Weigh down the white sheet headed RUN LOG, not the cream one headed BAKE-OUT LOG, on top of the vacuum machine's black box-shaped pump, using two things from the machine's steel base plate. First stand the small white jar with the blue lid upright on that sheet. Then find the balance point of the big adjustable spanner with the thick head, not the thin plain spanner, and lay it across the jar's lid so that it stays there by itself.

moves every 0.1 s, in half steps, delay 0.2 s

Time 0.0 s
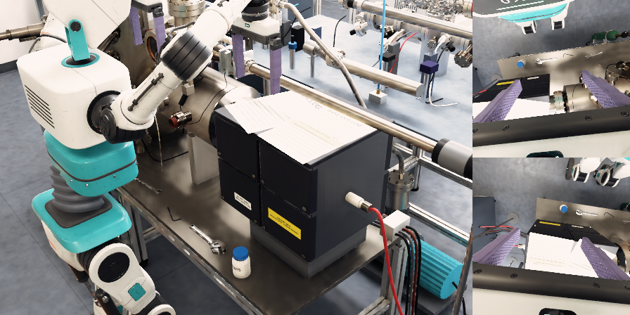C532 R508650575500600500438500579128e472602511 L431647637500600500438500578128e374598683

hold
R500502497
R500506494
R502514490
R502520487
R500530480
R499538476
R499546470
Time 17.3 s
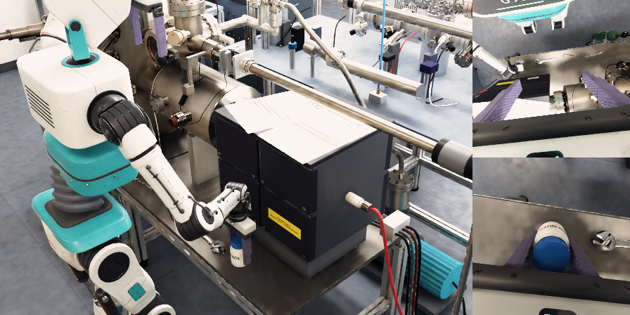C532 R489815594501600500438500579059e463722528 L431647637500600500438500578128e374598683

R501450501e517486486
R500442503
R498438504
R501434501
R503432500
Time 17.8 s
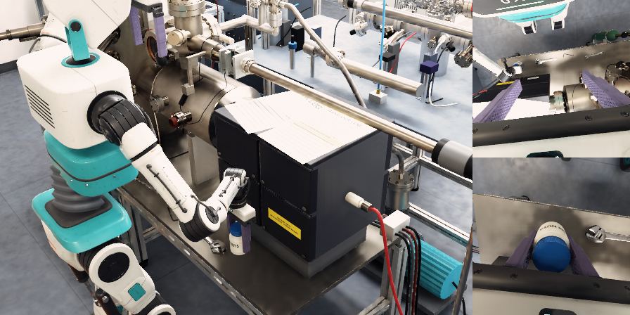C532 R489801594501600500438500579059e467719523 L431647637500600500438500578128e374598683

R503430500
R501430499
R500432497
R499432496
R500430497
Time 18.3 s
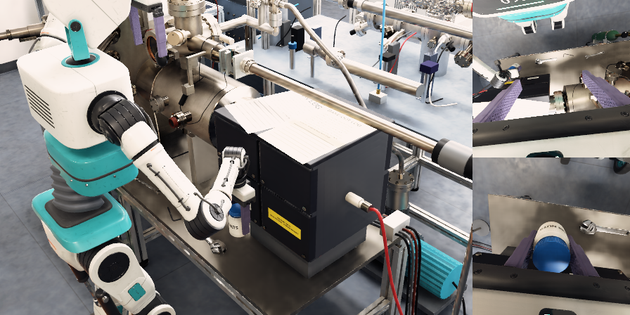C532 R489782594501600500438500579059e471715521 L431647637500600500438500578128e374598683

R501428499
R501426501e527478505
R500426503e540464504
R499426501e545452501
R499426499e547448500
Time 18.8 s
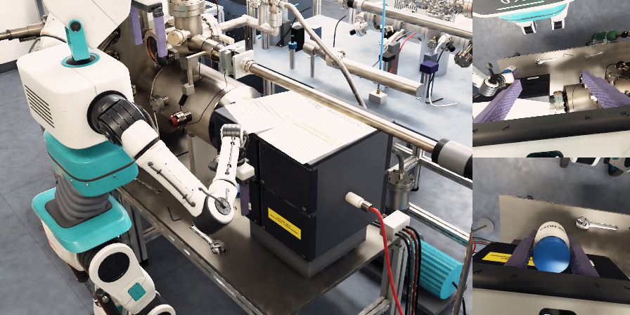C532 R490762593501600501438500579059e476711520 L431647637500600500438500578128e374598683

R500424500e545444501
R501422501e542442507
R501420504e539442509
R498422504e537442512
R500424506e534442512
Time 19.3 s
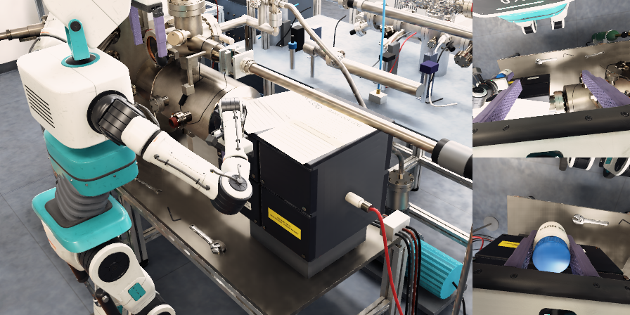C532 R490741594501600500438500579059e488696521 L431647637500600500438500578128e374598683

R500426508e531440512
R501428507e527438513
R504428507e522440512
R503434506e518442507
R503440506e515440507
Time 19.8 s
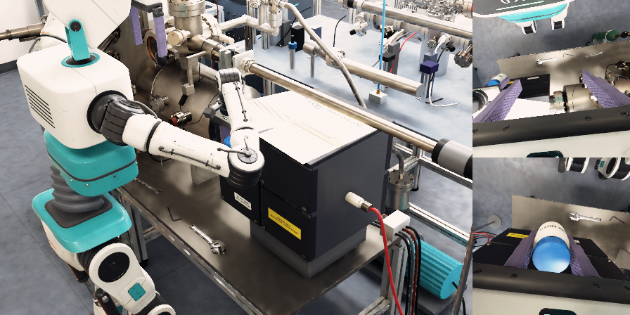C532 R490721595501600500438500579059e497680524 L431647637500600500438500578128e374598683

R503442509e513440510
R503444514e511442514
R508446528e511444529
R515448544e511444540
R519450557e508440548 Le500498503
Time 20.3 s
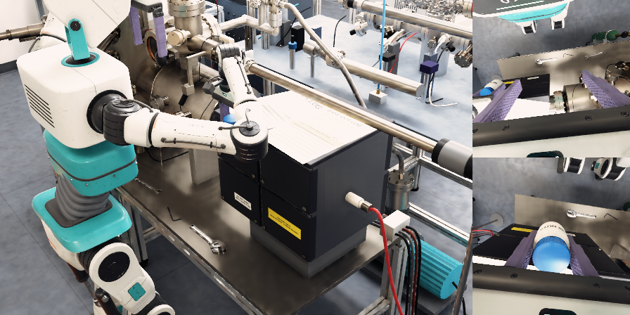C532 R490704598500600500438500579059e501663527 L431647637500600500438500578128e374598683

R520458564e503440555
R521472568e499446554
R521484568e496454554
R523494570e495470558
R524504571
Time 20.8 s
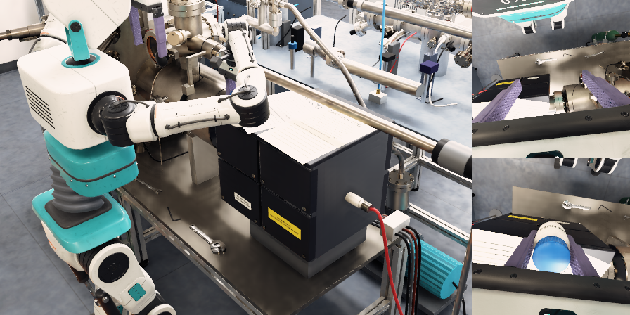C532 R496694615500600499438500579059e503648541 L431647637500600500438500578128e374598683

R527508568
R526508564
R521508557
R517508553
R515508544
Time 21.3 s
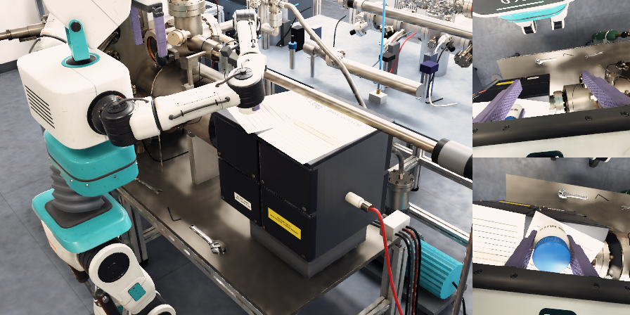C532 R502694633500600499438500579059e500644558 L431647637500600500438500578128e374598683

R513510534
R511512526
R508516520
R507520516
R505520511
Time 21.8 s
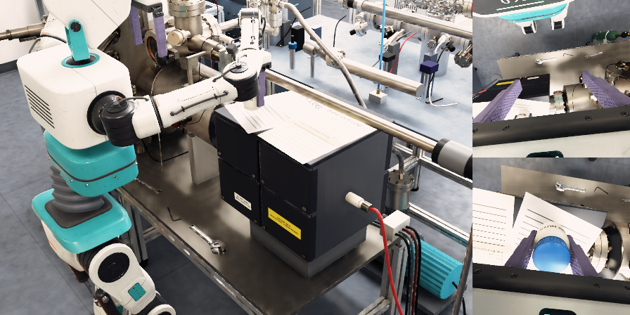C532 R506697643500600500438500579059e497645569 L431647637500600501438500578128e374598683

R504518510
R504514507
R501510504
R500504503
R501502501
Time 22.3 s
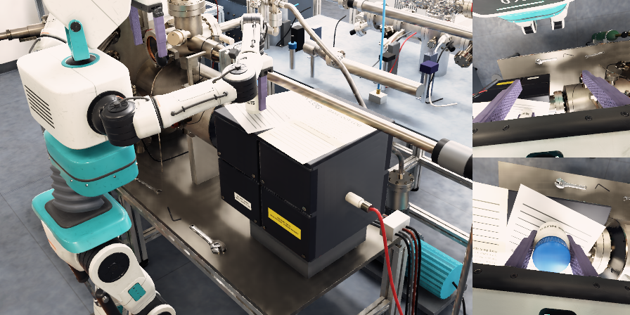C532 R507702646500600500438500579059e497647572 L431647637500600500438500578128e374598683

R501500501
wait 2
R500500500
R500502500
R503506500
R503508500
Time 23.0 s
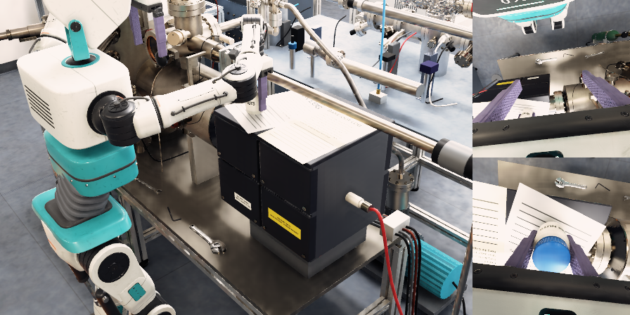C532 R507703646500600500438500579059e497648573 L431647637500600500438500578128e374598683

R500510500
R500510500
R500510500
R500508500
R500506500
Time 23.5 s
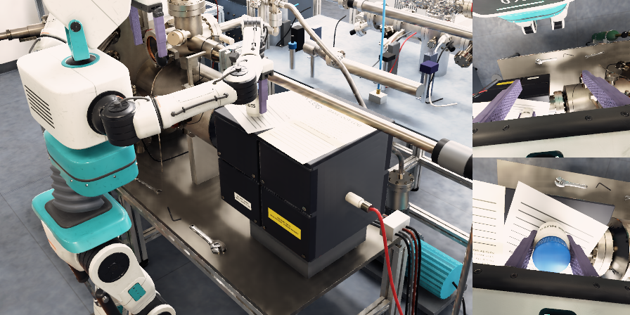C532 R508705646500600500438500579059e497649572 L431647637500600500438500578128e374598683

R500504500
hold
hold
R500502500500500500539
hold
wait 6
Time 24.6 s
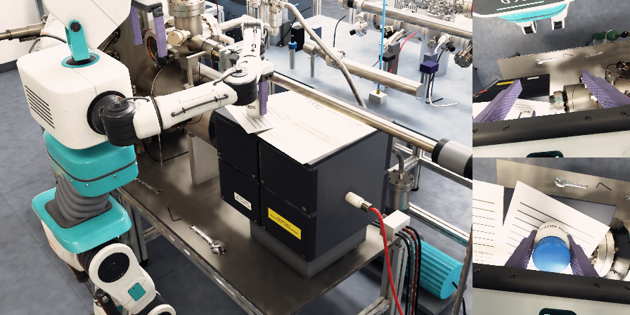C532 R508706646500600500438500579059e497650572 L431647637500600500438500578128e374598683

hold
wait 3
R499498499
R496496496
R493492493e503492492
R492488491e503490489
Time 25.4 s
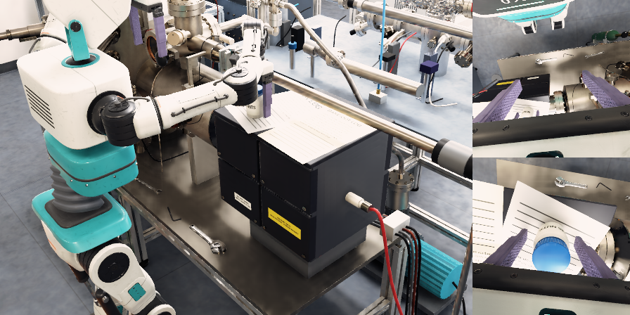C532 R507706646500600500438500579098e497650572 L431647637500600500438500578128e374598683

R488484487e505490485
R483480483e505488482
R479476478
R477474473
R472478468
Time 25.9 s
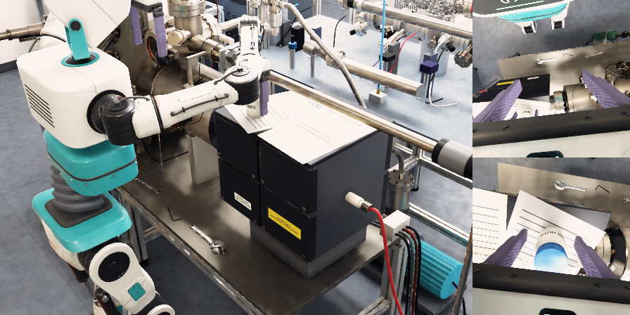C532 R504703643501600500438500579098e498647569 L431647637500600500438500578128e374598684

R470486465
R463492458499502501500
R459498451499504501500
R453504442500506500500
R450506434500506500500
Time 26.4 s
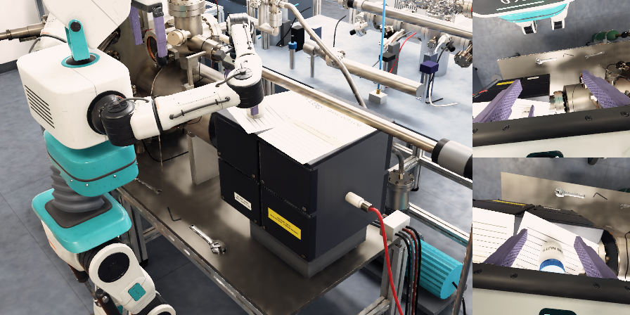C532 R496698634501600500439500579098e500646560 L431647637500600500438500578128e374598683

R450510431500506503500e507502438
R453516431498506504500
R459518443497510503500
R464522457499514501494
R467538471499520501500
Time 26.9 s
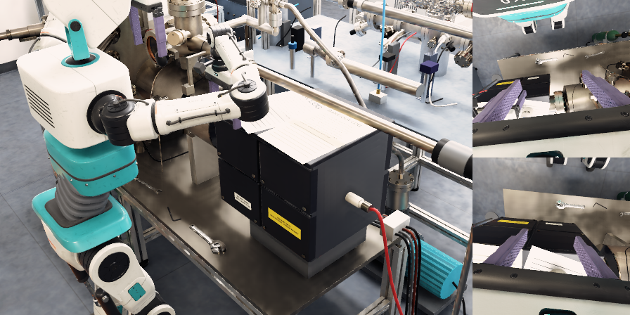C532 R484700616501600501443500582098e502647544 L431647637500600500438500578128e374598684

R471556478499524501488
R479572484499526501500
R485584487500528500483
R490588490500528500500
R493586490500528500494
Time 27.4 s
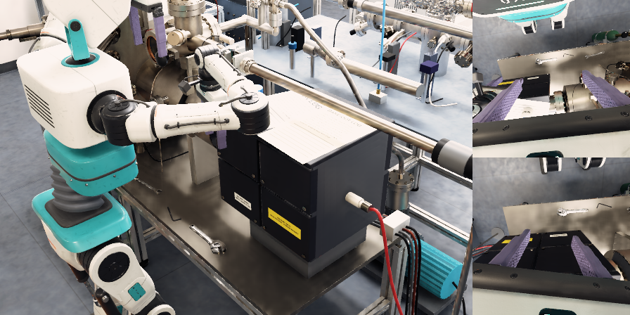C532 R475712608501600500460500592086e503652539 L431647637500600500438500578128e374598684

R494582497501530501500e499532493
R493578504501532501494
R490574510500532500500
R486574514500532500494
R484574521501532499500
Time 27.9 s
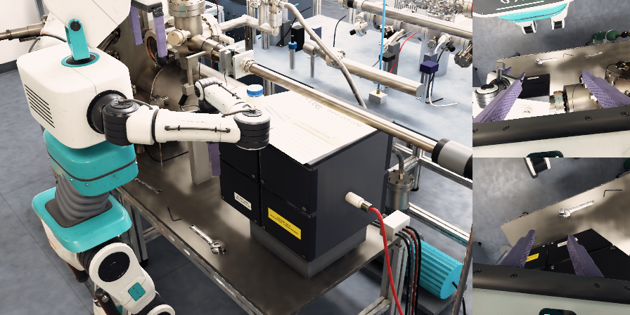C532 R473736607500600500488500599068e503663538 L431647637500600500438500578128e374598684

R485574525501532499494
R484574529500532500500
R482574531500532500494e489542535
R481574529503532500500e487540535
R480574528501532499500
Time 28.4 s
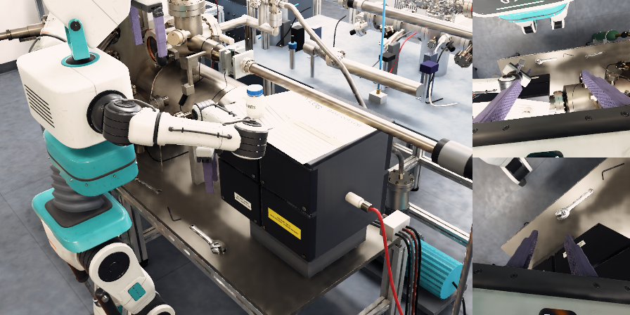C532 R469756612500600499519501598056e501675546 L431647637500600500438500578128e374598684

R482574528501532499500
R485574531503530500500
R485574531501528501500
R484574532500526500500
R487572535501524499500e468540536
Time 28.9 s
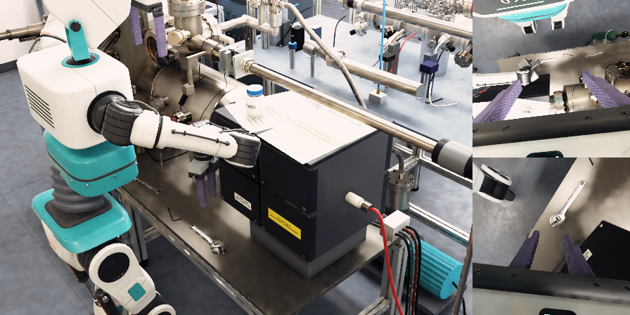C532 R464777620500600500547500588050e495688556 L431647637500600500438500578128e374598683

R489570535501522499500e467536535
R492570535501522499500e461538535
R491572534503522500500e458538535
R494568531503520500500
R495562524501518499500
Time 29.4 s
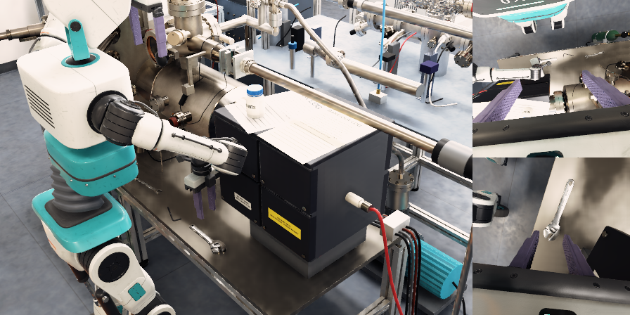C532 R460797629500600499566501575050e485700566 L431647637500600501438500578128e374598683

R495554518501514499500
R497550511501512499500
R498544507
R497540506
R498536504
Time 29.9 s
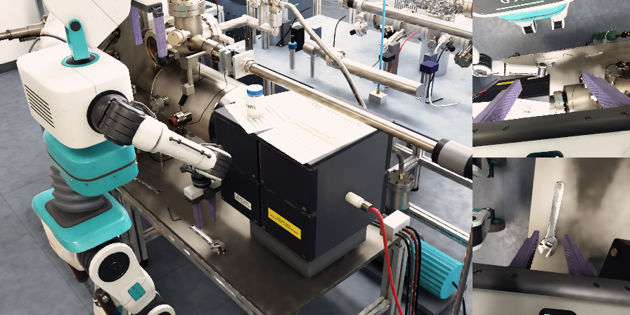C532 R459814635500600499577500563050e474708573 L431647637500600500438500578128e374598683

R498532504
R500524503
R500518503
R501512501
R500508500
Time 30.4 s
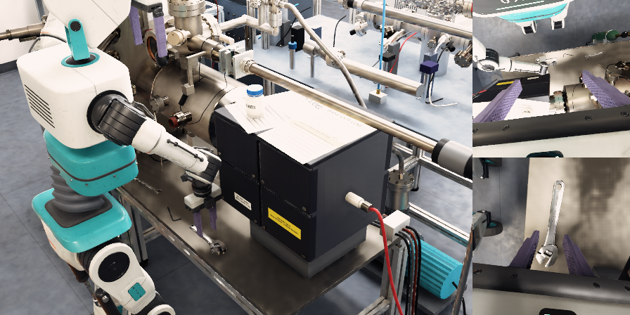C532 R458823636500600499578500563050e467712576 L431647637500600500438500578128e374598683

R500504500
hold
hold
R500504500500502500497
R501508499500502500494
R500514500
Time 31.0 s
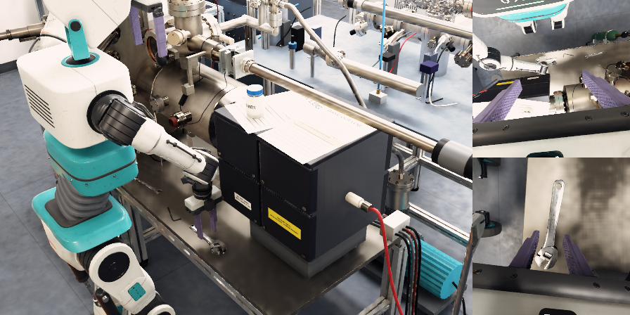C532 R458825637501600500578500563050e466713577 L431647637500600500438500578128e374598683

R500516500500498500490
R499518499
R499518499
R499518501
R500516500
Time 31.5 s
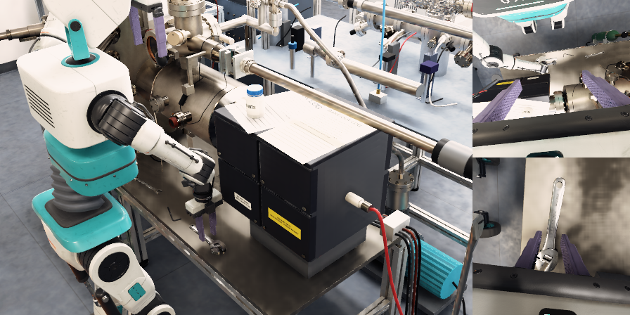C532 R459829636501600500578500563040e462714578 L431647637500600500438500578128e374598683

R500512500
R500508500
R500506500
hold
R500500500
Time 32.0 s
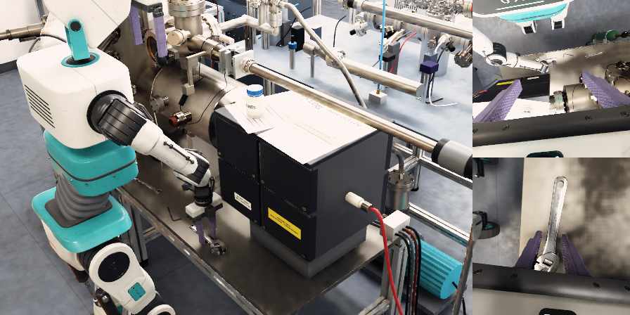C532 R458833636501600500578500563040e458716580 L431647637500600500438500578128e374598683

R500500500501502501460
hold
R500500500500500500500
hold
hold
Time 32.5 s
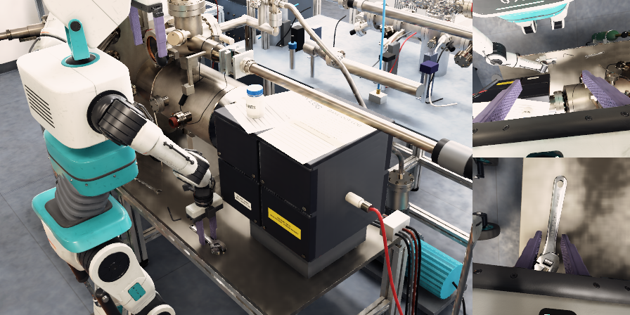C532 R458833636500600500578500562040e458716580 L431647637500600500438500578128e374598683

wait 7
R500498500
R500494500
R500488500e518492496
R501484499
R501482501
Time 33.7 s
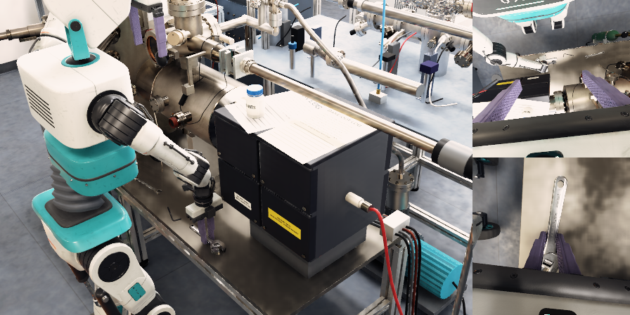C532 R458833636500600500578500562022e459716580 L431647637500600500438500578128e374598683

R499482501
R500482500
R501484501
R501488501
R500492500
